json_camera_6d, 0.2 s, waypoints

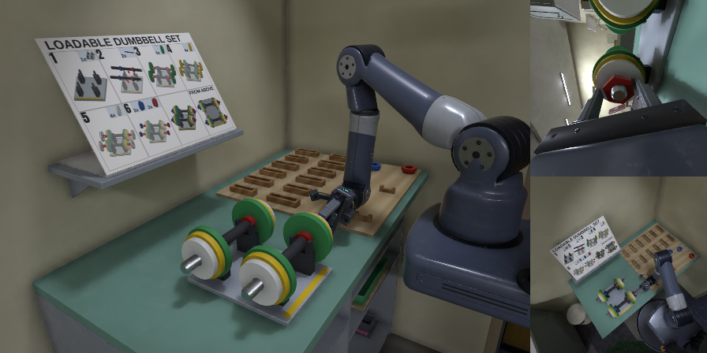R 126 115 867, -56 33 -76, -24 81 54, 61. Base. Camera 517, -3 -93 -37
{"arm": {"position": [0.126, 0.115, 0.867], "rotation": [-0.789, -0.487, 0.375, -0.244, 0.808, 0.536], "gripper": 0.061}, "base": [0.000, 0.000, 0.000]}

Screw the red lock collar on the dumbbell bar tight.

{"arm": {"position": [0.125, 0.116, 0.867], "rotation": [-0.789, -0.488, 0.374, -0.246, 0.808, 0.535], "gripper": 0.021}, "base": [0.000, 0.000, 0.000]}
